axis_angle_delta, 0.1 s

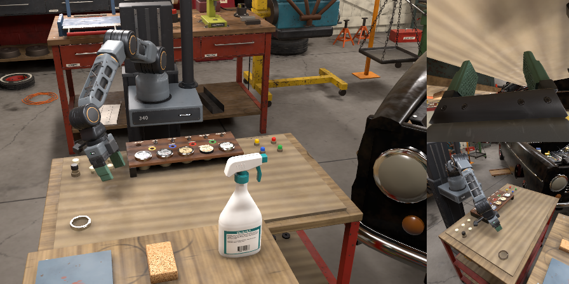R 636 -161 115, 16 35 -92, -91 42 0, 76. Base. Camera 1925 -62 845, -88 15 -45, 17 98 0

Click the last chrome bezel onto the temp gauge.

position: 3.9 -3.0 0.1; rotation: 0.20 -0.20 -0.96 23.6
base: 0.0 0.0 0.0
